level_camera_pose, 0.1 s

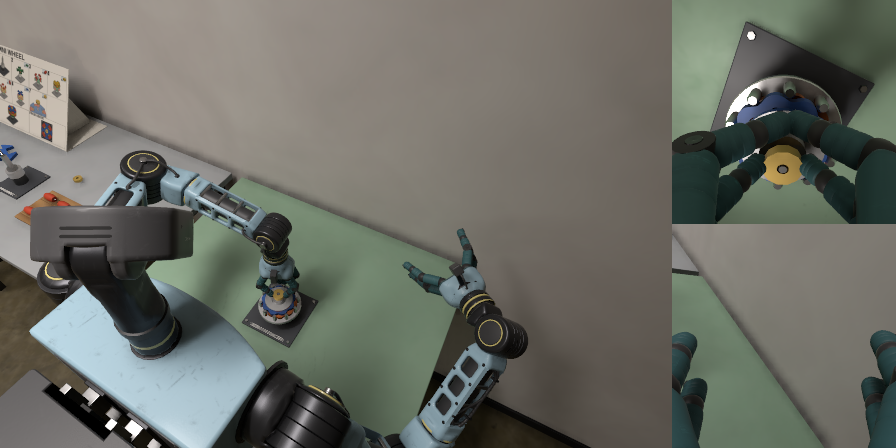R 236 683 524, -30 20 93, 83 -42 35, 112, tips 19 -66 131, 19 66 131, -19 66 131, -19 -66 131. L -120 902 579, 0 100 0, 100 0 -7, 0, tips 19 8 126, 19 -2 124, -19 -19 130, -19 18 130. Base. Camera 997, 2 75 67, 100 -3 0
R559671381470520593583458535112t500500500i500500500m500500500r500500500 L470725395500600500600500493000t500500500i500500500m500500500r500500500 B500500500

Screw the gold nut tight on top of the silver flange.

L473725394500600500572500431000t500485491i500521485m500541472r500460473
